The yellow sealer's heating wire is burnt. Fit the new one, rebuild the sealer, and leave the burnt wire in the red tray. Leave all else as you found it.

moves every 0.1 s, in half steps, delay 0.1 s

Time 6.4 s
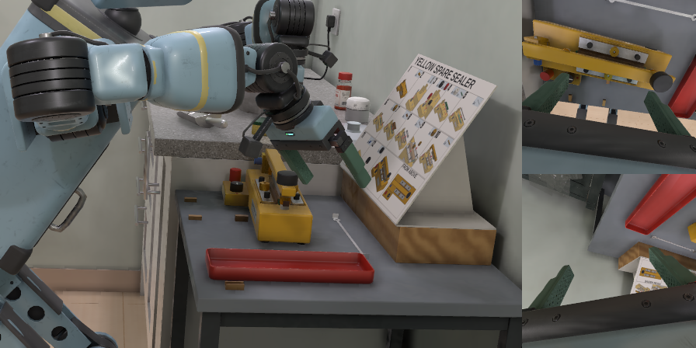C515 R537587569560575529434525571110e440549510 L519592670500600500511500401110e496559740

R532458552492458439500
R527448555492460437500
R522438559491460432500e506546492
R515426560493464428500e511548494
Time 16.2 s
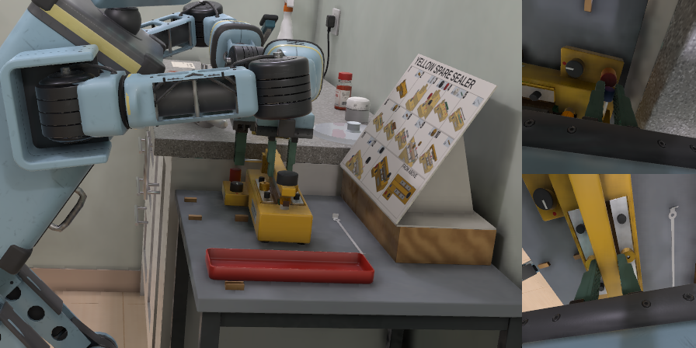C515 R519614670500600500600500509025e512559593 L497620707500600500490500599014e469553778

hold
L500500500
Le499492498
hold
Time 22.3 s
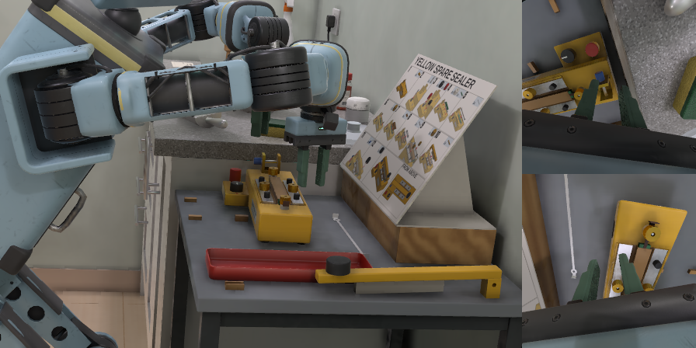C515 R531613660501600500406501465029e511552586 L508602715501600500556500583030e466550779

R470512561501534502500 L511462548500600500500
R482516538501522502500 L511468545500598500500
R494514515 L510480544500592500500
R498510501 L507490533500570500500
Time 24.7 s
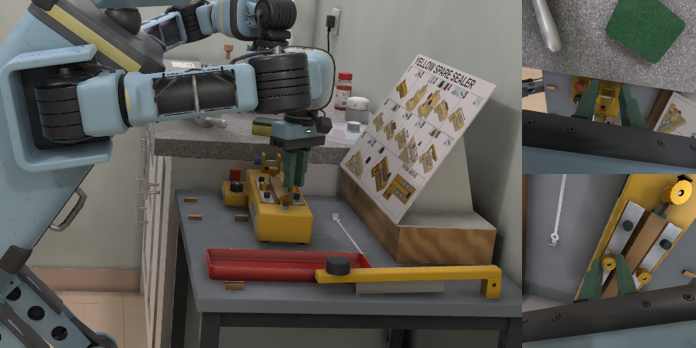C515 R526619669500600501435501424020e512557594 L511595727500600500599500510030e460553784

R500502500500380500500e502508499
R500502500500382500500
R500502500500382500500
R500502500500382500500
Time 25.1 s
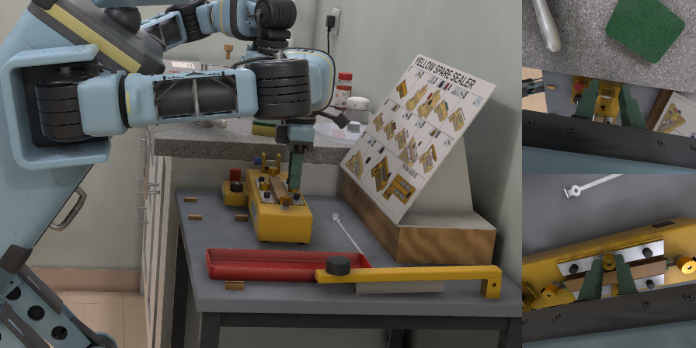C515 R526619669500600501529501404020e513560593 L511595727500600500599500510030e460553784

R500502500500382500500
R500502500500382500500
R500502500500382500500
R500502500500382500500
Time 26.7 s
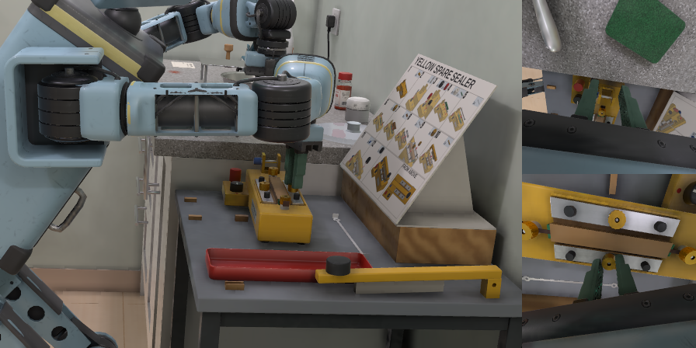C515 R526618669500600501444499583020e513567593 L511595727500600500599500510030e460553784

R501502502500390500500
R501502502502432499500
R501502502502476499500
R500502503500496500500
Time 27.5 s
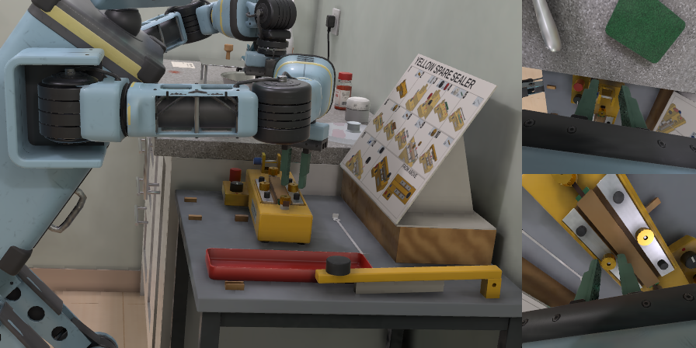C515 R526619669500600501408500540032e513568593 L511595727500600500599500510030e460553784

R500500500500610500500e499488498
R500498500502614499500
R500498500502612499500
R500500500500612500507
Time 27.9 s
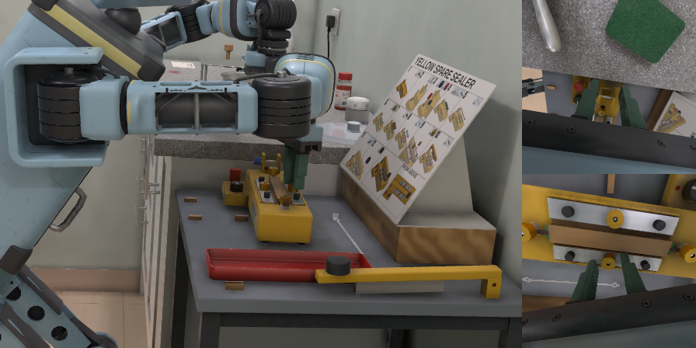C515 R526619669500600501466499594030e513566593 L511595727500600500599500510030e460553784

R500500500500614500500
R500500500500618500500
R500500500500618500500
R500500500500614500500e499490498
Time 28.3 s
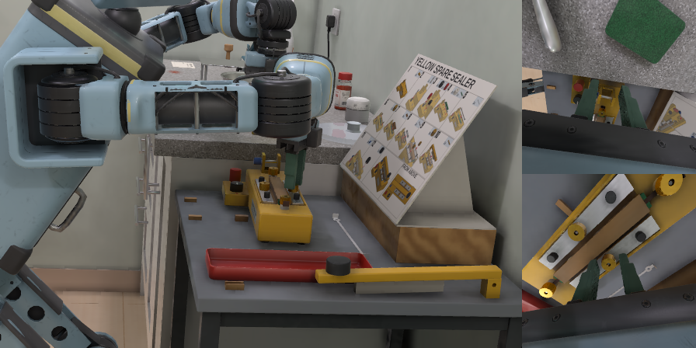C515 R526619669500600501550499587030e513566593 L511595727500600500599500510030e460553784

R500500500500612500500
R500500500500614500500
R500502500500616500500
R500500500500616500500
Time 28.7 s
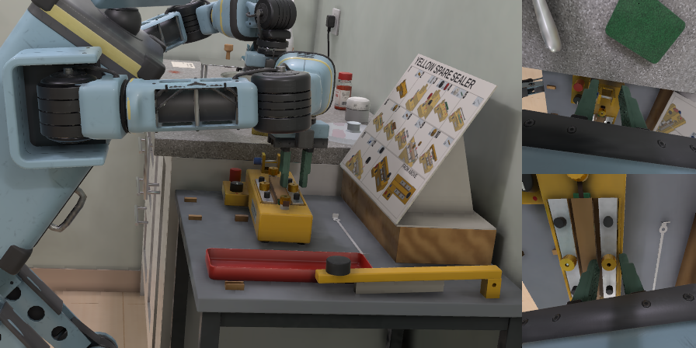C515 R526619669500600501598500519030e513564593 L511595727500600500599500510030e460553784

R500500500500616500500e498486501
R500500500502616499500
R500500500502616499500
R500502500500616500500 L500502500
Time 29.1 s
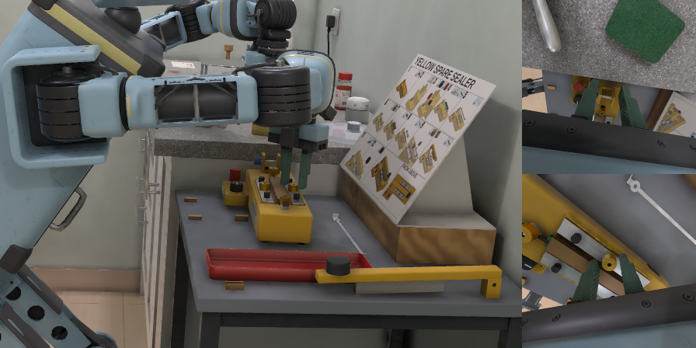C515 R526619669500600501578500437030e513562593 L511595727500600500599500510030e460553784

R500500500500618500500
R500498500500618500500e498484501
R502498499500620500500
R500500500500618500500
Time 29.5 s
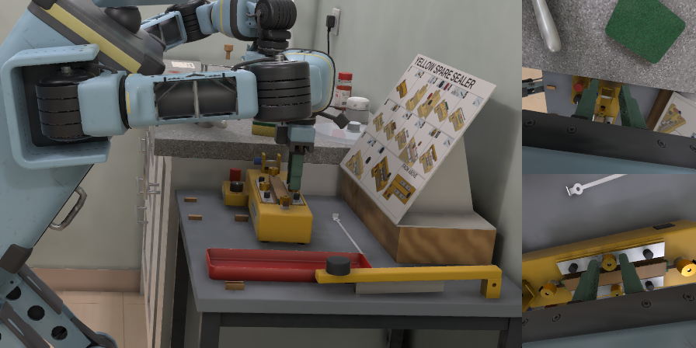C515 R526618669501600501500501400030e513560593 L511595727500600500599500510030e460553784

R500502500500620500500
R500500500500618500500e497486503
R500500500500572500492
R500500500500480500500
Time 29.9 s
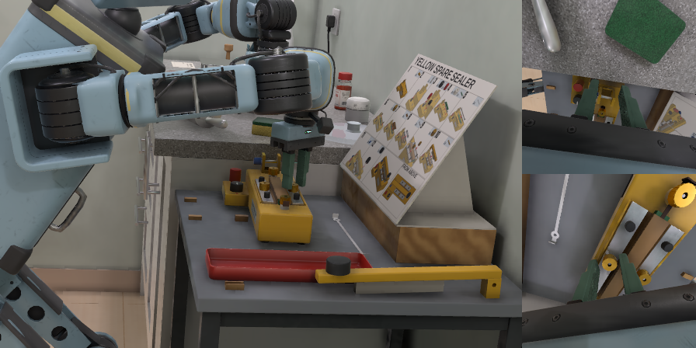C515 R526619669501600501423501436024e512557594 L511595727500600500599500510030e460554784

R500498500500410500487
R499500498500384500500
R500500500500380500500
R500500500500382500500e503508500
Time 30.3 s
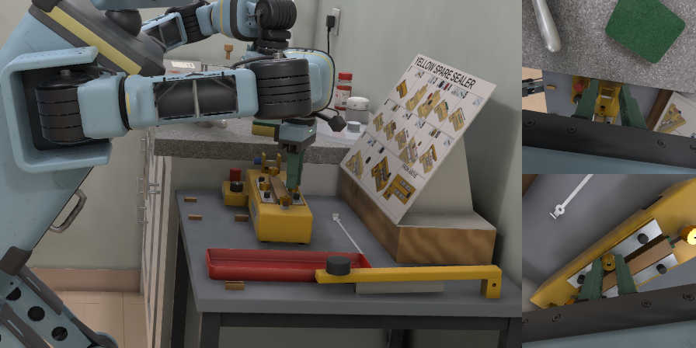C515 R526619669501600501479501402019e512559593 L511595727500600500599500510030e460553784

R500500500500382500500
R500500500500380500500
R500500500500382500500
R500500500500382500500
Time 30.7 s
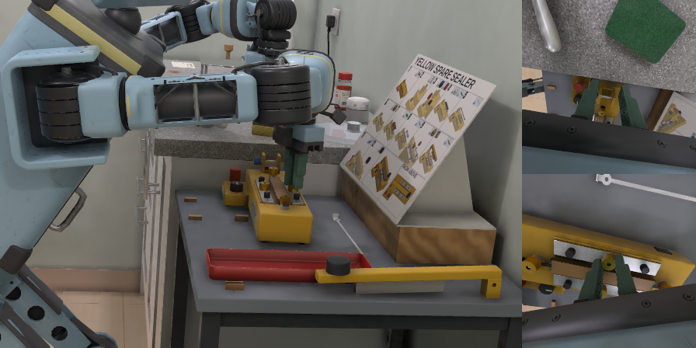C515 R526619669500600501571501429019e513562593 L511595727500600500599500510030e460553784

R501500502500384500500
R501500502500384500500
R500500500500382500500e501502504
R500500500500384500500
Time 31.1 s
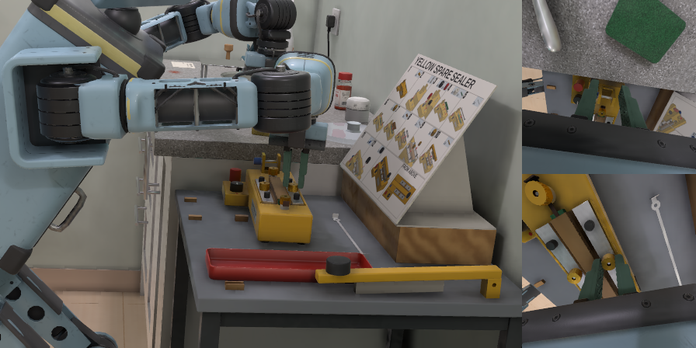C515 R526619669500600501600500498019e513564593 L511595727500600500599500510030e460553784

R500500500500386500500
R500500500500386500500
R498500501500386500500
R498500501500386500500
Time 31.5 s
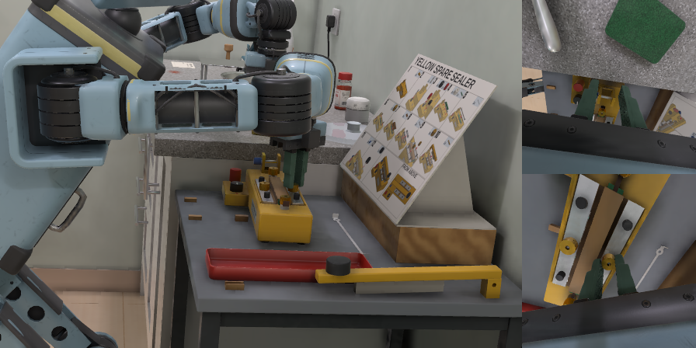C515 R526619669500600501566499575019e513565593 L511595727500600500599500510030e460553784

R498500501500384500500
R498500501500384500500
R498500501500384500500e500502500
R498500501500386500500
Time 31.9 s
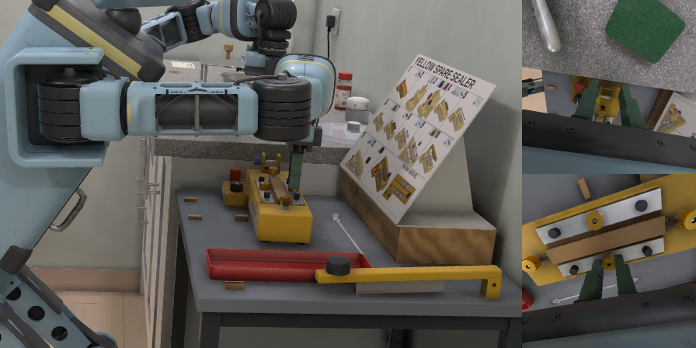C515 R526619669500600501486499599019e513567593 L511595727500600500599500510030e460553784

R498500501500388500500
R500500500500388500500
R500500500500390500500
R500500500500424500500
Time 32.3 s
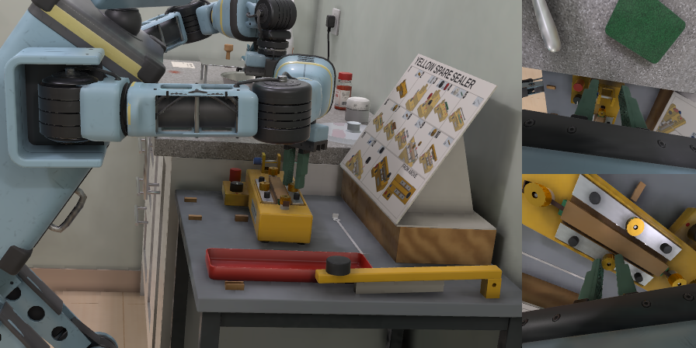C515 R526619669500600501416500554019e513568593 L511595727500600500599500510030e460553784

R500500500500470500500
hold
hold
R500500500500548500514e500492503
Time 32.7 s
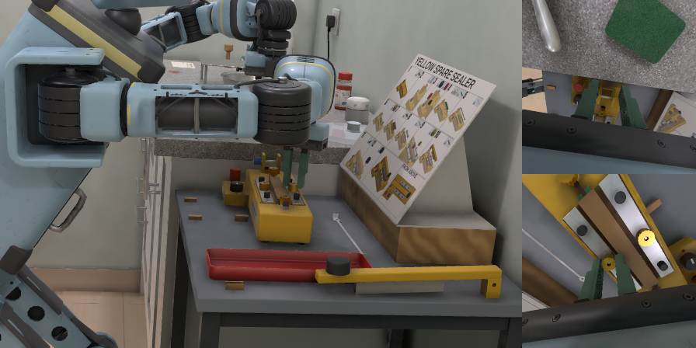C515 R526619669500600501406500533019e513568593 L511595727500600500599500510030e460553784

R500500500500596500511
R500500500500612500500
R500502500500612500500
R500500500500612500500
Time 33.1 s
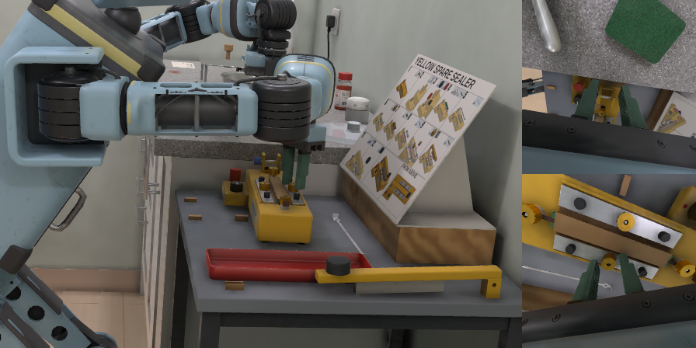C515 R526619669500600501456499590030e513567593 L511595727500600500599500510030e460553784

R500500500500612500500e499488498
R500500500500616500500
R500500500500618500500
R500500500500616500500
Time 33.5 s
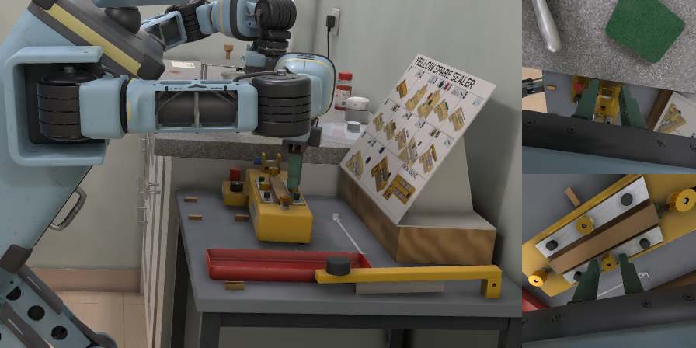C515 R526619669500600501529499596030e513566593 L511595727500600500599500510030e460553784

R500500500500616500500
R500500500500614500500
R500500500500614500500
R500500500500614500500e499486498
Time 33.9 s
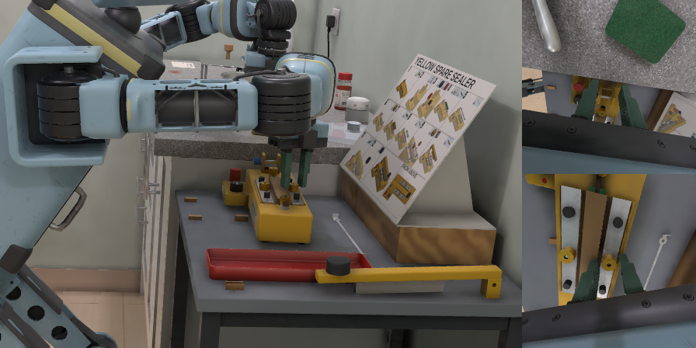C515 R526619669500600501596500529030e513565593 L511595727500600500599500510030e460553784

R500500500500616500500
R500500500500618500500
R500498500500616500500
R500500500500614500500
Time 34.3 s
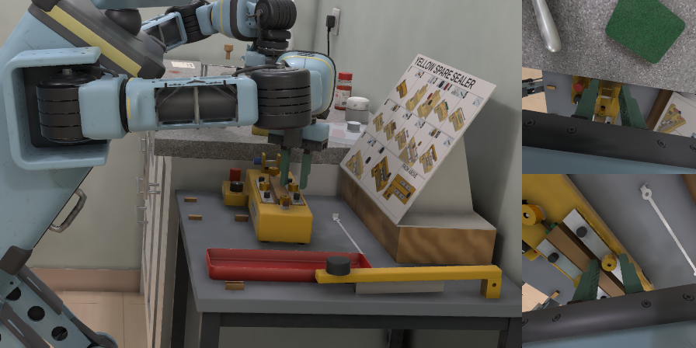C515 R526619669500600501589501455030e513563593 L511595727500600500599500510030e460553784

R500500500499616498500
R500500500500618500500e498484501
R500500500500618500500
R502500499500618500500
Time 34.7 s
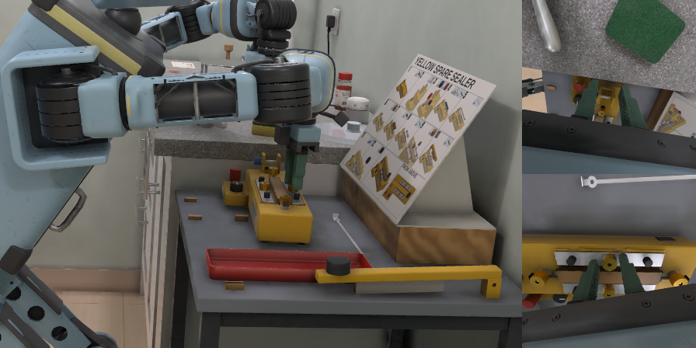C515 R526618669500600501511501401030e512560593 L511595727500600500599500510030e460553784

R500502500500618500500
R500500500500620500500
R500500500500620500500
R500500500500574500493
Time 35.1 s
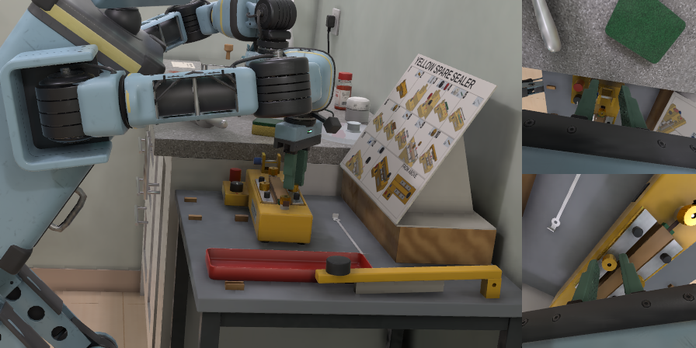C515 R526619669500600501438501422030e512558593 L511595727500600500599500510030e460553784

R500500500500480500500
R500500500500408500491e500504497
R500500500500384500500
R500500500500382500500
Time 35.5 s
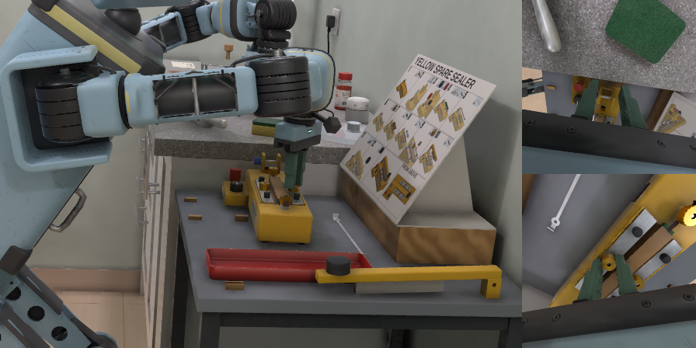C515 R526619669500600501458501409020e512558593 L511595727500600500599500510030e460553784

R500500500500382500500
R500500500500380500500
R500500500500380500500
R500500500500382500500
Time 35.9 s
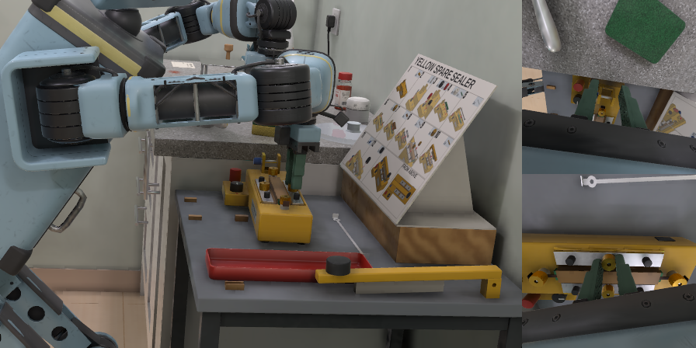C515 R526619669500600501554501416020e513562593 L511595727500600500599500510030e460553784

R501500502500384500500e500502500
R501500502500384500500
R500500500500384500500
R500500500500384500500
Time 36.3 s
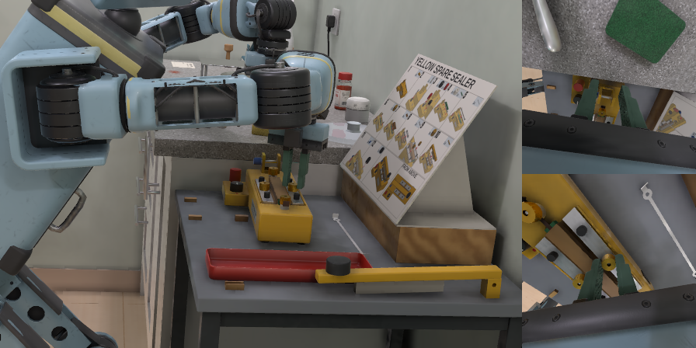C515 R526619669500600501597500477020e513563593 L511595727500600500599500510030e460553784

R500500500500386500500
R500500500500386500500
R498500501500386500500
R498500501501386502500
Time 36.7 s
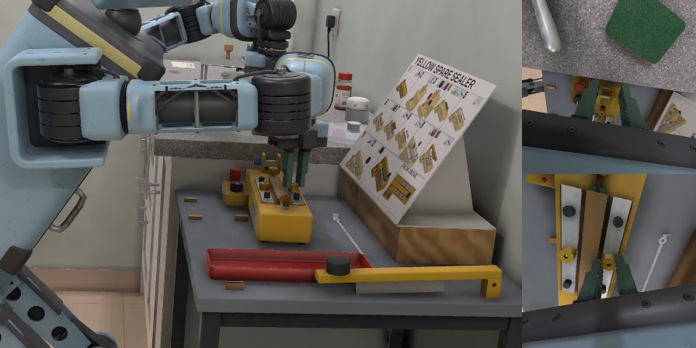C515 R526619669500600501581499559020e513565593 L511595727500600500599500510030e460553784

R498500501501384502500e500500500
R498500501500382500500
R498500501500382500500
R498500501500384500500
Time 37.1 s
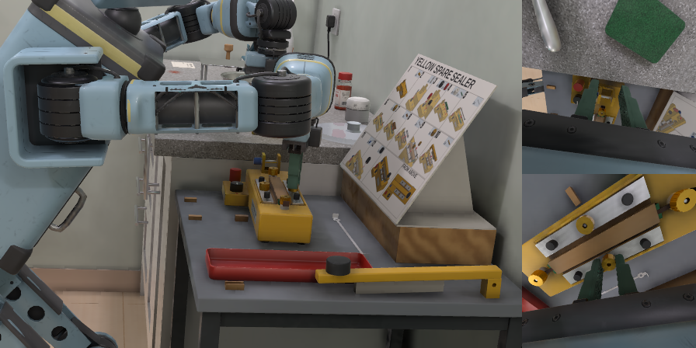C515 R526619669500600501507499600020e513566593 L511595727500600500599500510030e460553784

R498500501500386500500
R498500501500388500500
R500500500500388500500
R500500500500390500500
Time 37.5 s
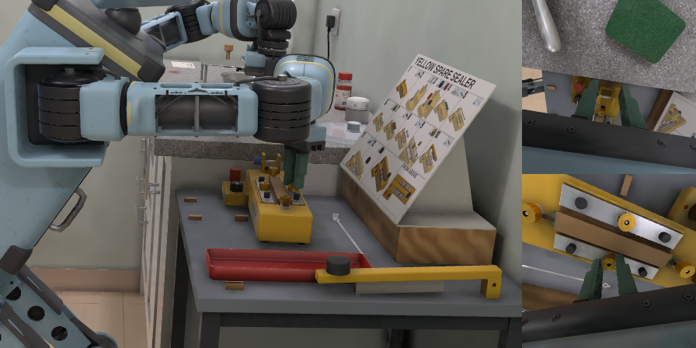C515 R526619669501600501422500563020e513568593 L511595727500600500599500510030e460553784

R500500500500426500500
R498500501500470500500
hold
hold
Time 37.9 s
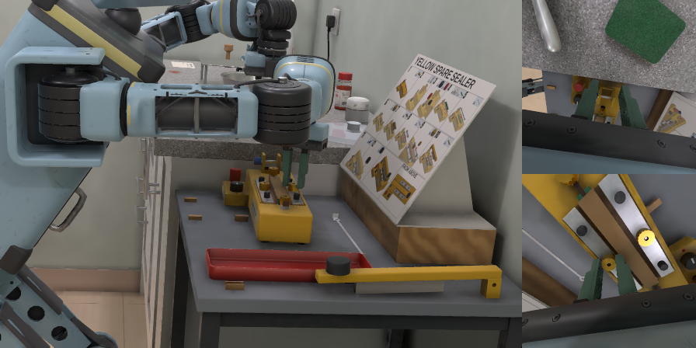C515 R526619669500600501406500533020e513568593 L511595727500600500599500510030e460553784

R500500500500548500514
R500500500500596500510e500490503
R500500500500612500500
R500500500500612500500
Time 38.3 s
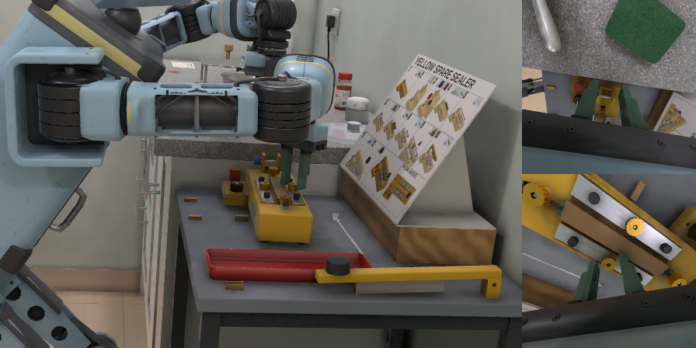C515 R526619669501600501430500571030e513568593 L511595727500600500599500510030e460553784

R500500500501614502500
R500500500501614502500
R500500500500616500500
R500500500500616500500e500490503
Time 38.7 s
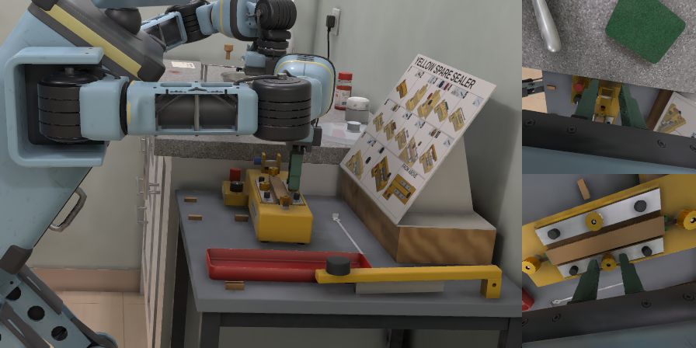C515 R526619669500600501519499598030e513567593 L511595727500600500599500510030e460553784

R500500500500616500500
R502500499500614500500
R500500500500614500500
R500500500500614500500e499490498
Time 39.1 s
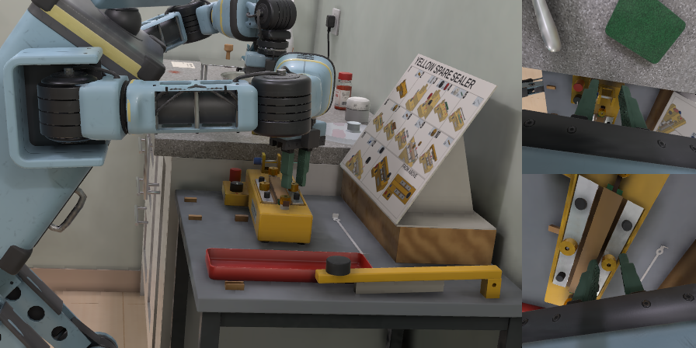C515 R526619669500600501581499558030e513565593 L511595727500600500599500510030e460553784

R500500500500614500500
R500500500500616500500
R500500500500616500500
R500500500500614500500e498486501
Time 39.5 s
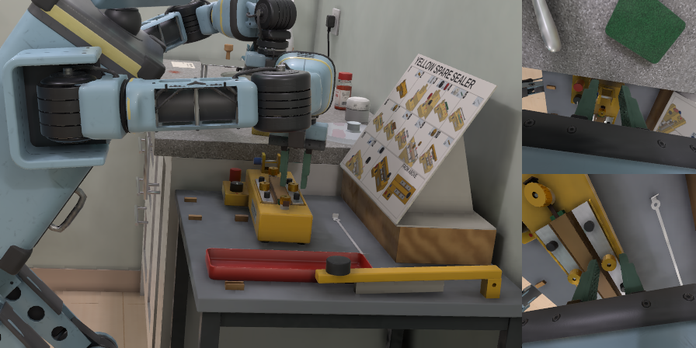C515 R526619669500600501594500465030e513564593 L511595727500600500599500510030e460553784

R500500500500614500500
R500500500500616500500
R500500500500618500500
R500500500500620500500
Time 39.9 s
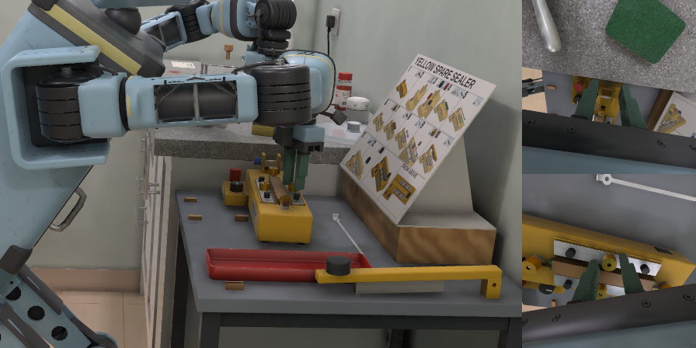C515 R526619669500600501543501410030e513561593 L511595727500600500599500510030e460553784

R500500500500618500500
R500500500500618500500e497484503
R500500500500620500500
R500500500500620500500
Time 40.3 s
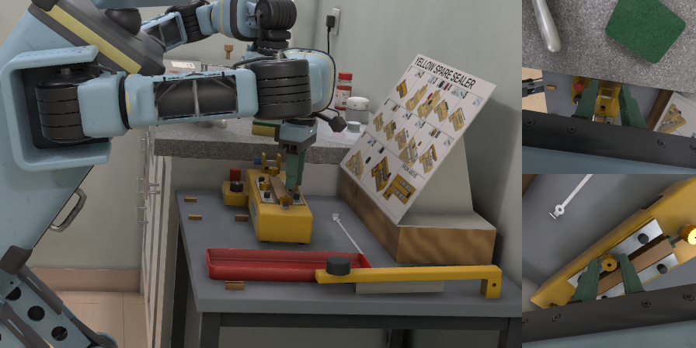C515 R526619669500600501457501410030e512559593 L511595727500600500599500510030e460553784

R500500500500574500492
R500500500500480500500
R500500500500408500484
R500500500500384500500
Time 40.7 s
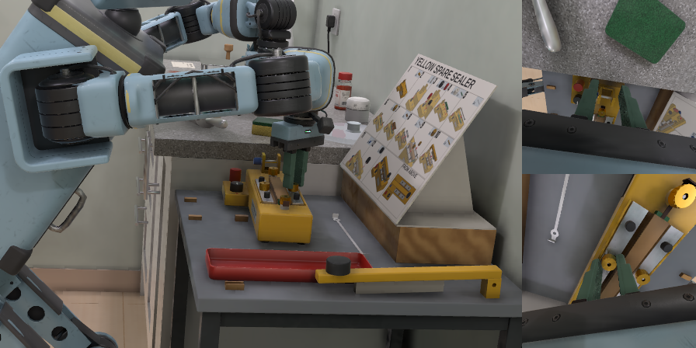C515 R526619669500600501439501421020e512558593 L511595727500600500599500510030e460553784

R500500500500382500500
R500500500500380500500e501506502
R501500502500380500500
R501500502500382500500
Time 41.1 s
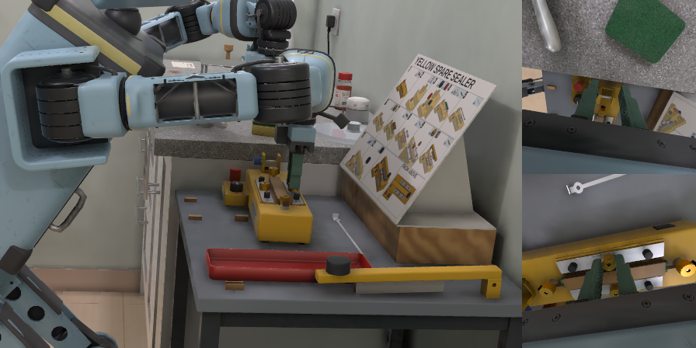C515 R526619669500600501523501403020e513560593 L511595727500600500599500510030e460553784

R501500502500382500500
R501500502502384499500
R501500502502384499500
R501500502500384500500
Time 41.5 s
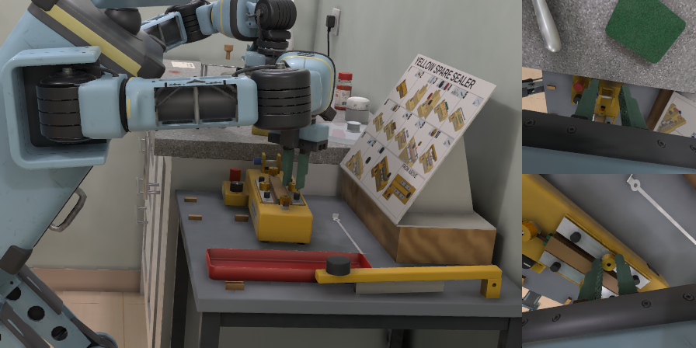C515 R526619669500600501590500456020e513563593 L511595727500600500599500510030e460553784

R501500502500382500500
R500500503500384500500e500502500
R500500503501386502500
R500500503501386502500
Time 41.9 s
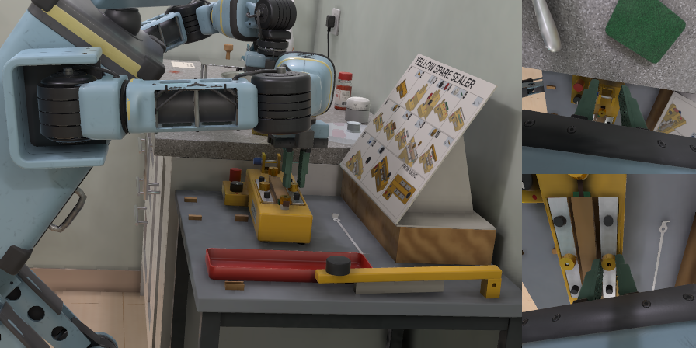C515 R526619669500600501587500550020e513565593 L511595727500600500599500510030e460553784

R498500501500386500500
R498500501500384500500
R498500501501382502500
R498500501501382502500
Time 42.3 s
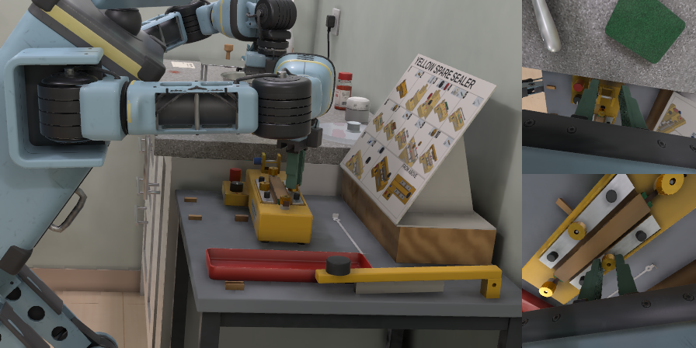C515 R526619669500600501529499596020e513566593 L511595727500600500599500510030e460553784

R498500501500386500500e500502500
R498500501500388500500
R498500501500386500500
R498500501500386500500
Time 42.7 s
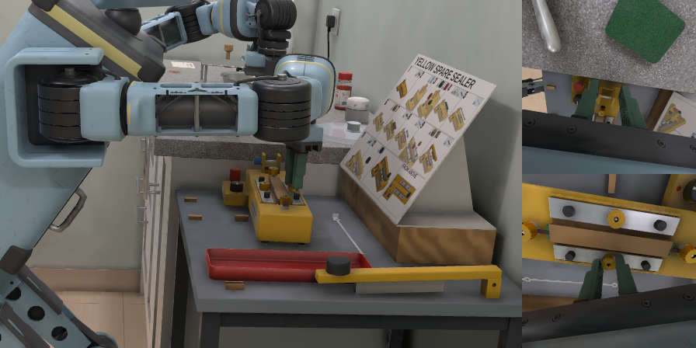C515 R526619669500600501437500578020e513568593 L511595727500600500599500510030e460553784

R498500501500390500500
R500500500500426500500
R500500500500470500500
hold
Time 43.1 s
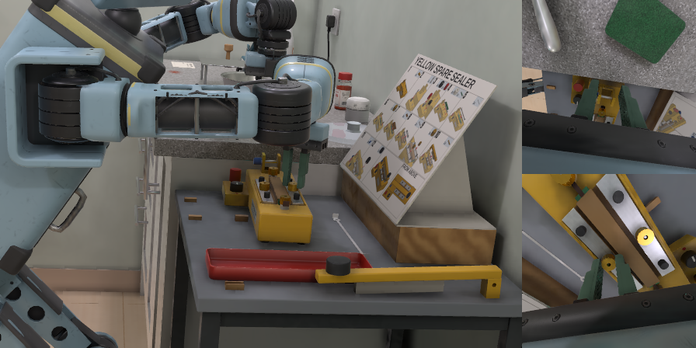C515 R526619669500600501406500534020e513569593 L511595727500600500599500510030e460553784

hold
R500500500500548500515e500492503
R500500500500594500510
R500500500500612500500
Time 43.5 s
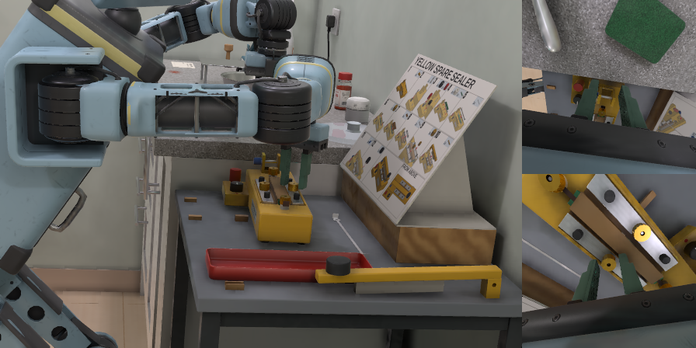C515 R526618669500600501423500563031e513567593 L511595727500600500599500510030e460553784

R500502500500614500500
R500500500500612500500
R500500500500612500500e499488498
R500500500500614500500
